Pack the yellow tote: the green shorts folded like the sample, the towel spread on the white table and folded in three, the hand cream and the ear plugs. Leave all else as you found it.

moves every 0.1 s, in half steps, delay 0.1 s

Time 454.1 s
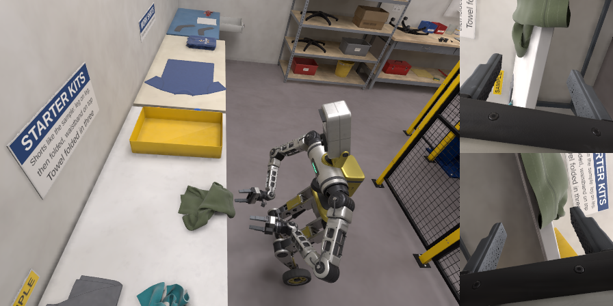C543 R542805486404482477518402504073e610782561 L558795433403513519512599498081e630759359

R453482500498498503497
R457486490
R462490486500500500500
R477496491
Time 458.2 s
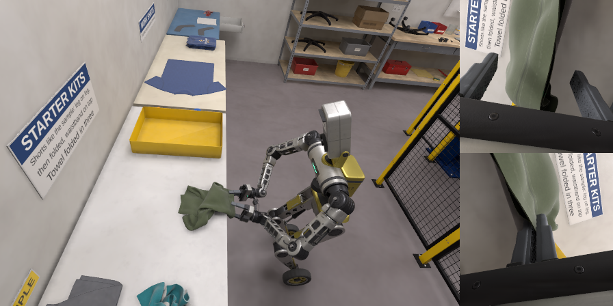C543 R531800484405479475521402505003e605779558 L530802460403483519483599503090e610779391

L501494498
L504488498500500500467e495492492
L505486499
L505488499500500500487
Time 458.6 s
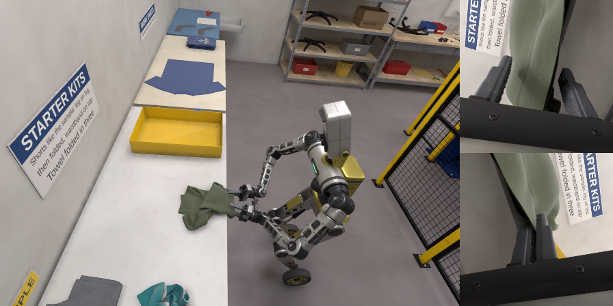C543 R531800484405479475521402505003e605779558 L530800459403483519483599503055e610777390

L504490498
L501494498500500500486
L498494499
L498494499
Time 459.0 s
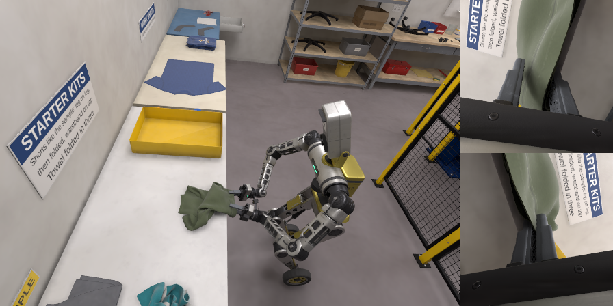C543 R531800484405479475521402505003e605779558 L531799459403483519483599504028e610777389

hold
L498500499
L498500499
hold
L500498500
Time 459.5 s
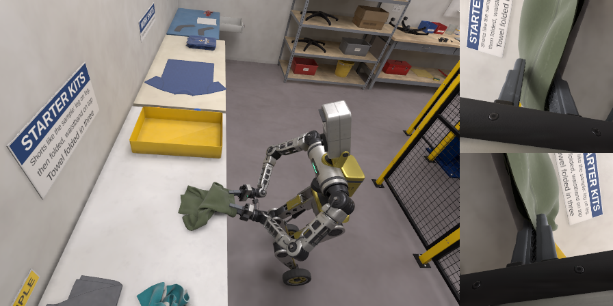C543 R531800484405479475521402505003e605779558 L530798459403483519483599504028e610777389

R500500500501502498500 L500492500499498497500
L500486500499498495500
R498498499 L499482497497496493500
R498496499500502496500 L499480497498494492500
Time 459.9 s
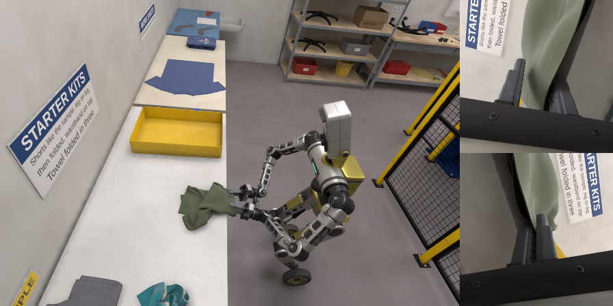C543 R531800484405479476520402505003e605779558 L531795459403486518486599502028e610776387

R498494499 L499484497498496492500
R499494502502502497500 L500488493499496495500
R499492502502502497500 L499492486
R500492500500502496500 L501494479
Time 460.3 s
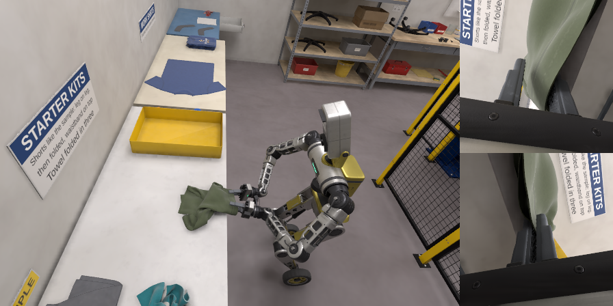C543 R530799484404483477517401503003e605779559 L530792457402491515491600501028e610775386

R500492500499502497500 L501496472
R500494500501502498500 L498498468
R500494500501502498500 L499498471
R500494500500502496500 L500498474
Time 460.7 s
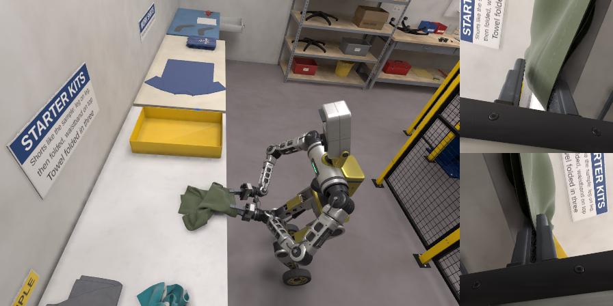C543 R531797484404485478515401503003e605779559 L530792451402491515491600501028e612773381

R499494502 L500500477
R499494502501502498500 L499500478
R500496500501502498500 L500500481e502488485
R501496498 L500500484501500498500
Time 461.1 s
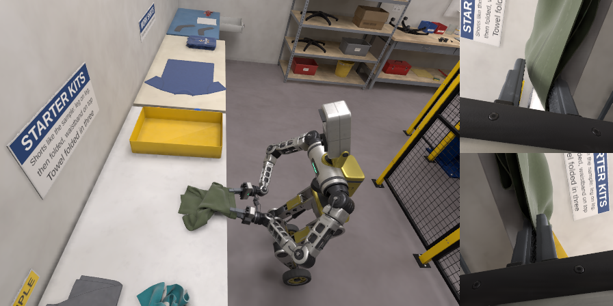C543 R530796484403487480513401502003e605778560 L530792446402491515491600501028e614771378

L499500490
hold
hold
hold
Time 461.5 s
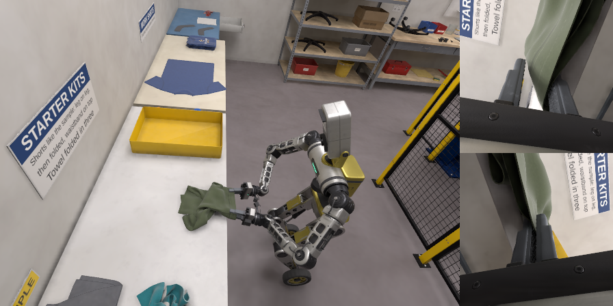C543 R531796484403487480513401502003e605778560 L530792445402491515491600502028e614770377

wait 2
R501488498508502498500 L521502496500500500504
R500474496518502497500 L539504493500500500508
R500464493525502497500 L548506494
R501460491529500499500 L549504497505500499500
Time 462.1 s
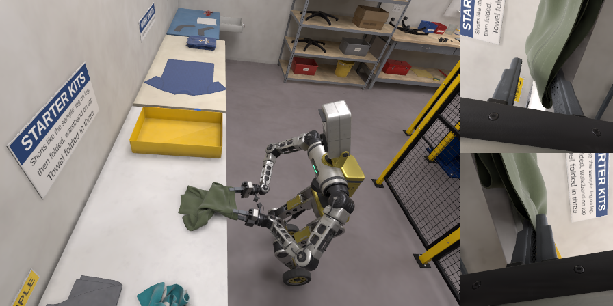C543 R531791483403491480511401491003e603776561 L537792444401491515491600502036e617771374

R500456488531496503500 L547500503515502495500
R501456487531494503500 L545496507523504493504
R499458486531494503500e477468511 L539492510526506492500e512496488
R498460487529494502500 L535490512526508492500
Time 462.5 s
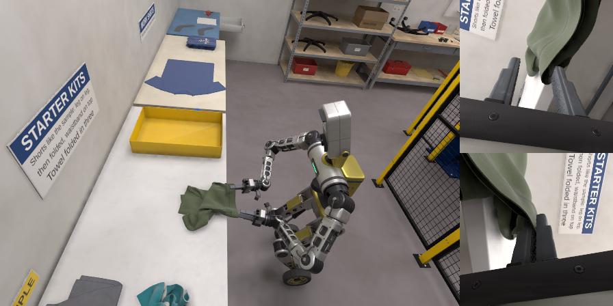C543 R531782480403494475514406469003e599771564 L547792446402494517496599516040e621771372

R498466487527494502500 L525488513523506493500
R500472488522494502500 L519490514518504494500
R500484493513496501500 L509492508511502497500
hold
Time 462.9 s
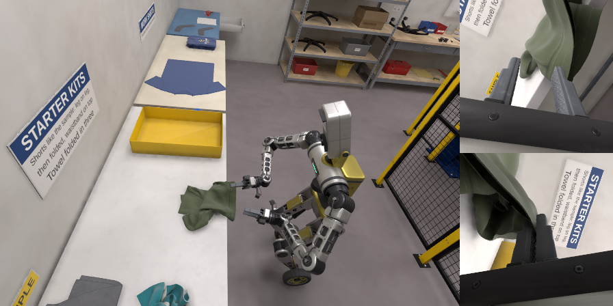C543 R531776478405497470517412455003e596766565 L551790448402495519501596529040e623771371

hold
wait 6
R500498500
hold
L501500503500500500505
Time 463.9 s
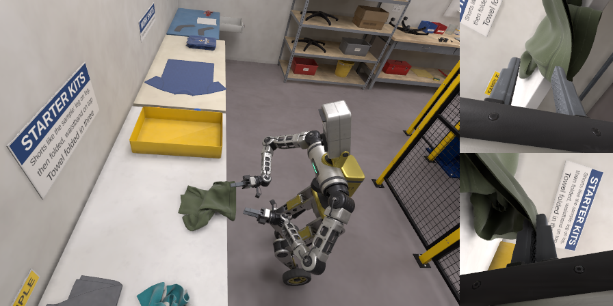C543 R531776478405497470517412455003e596766565 L551790448402495519501596529040e623771371

R499494502503500499500 L498498508503502499500
R500488504506500501500 L493496515510504499500
R500480507508500502500 L488494523514506499500
R500478507510498504500 L486494527514506499500
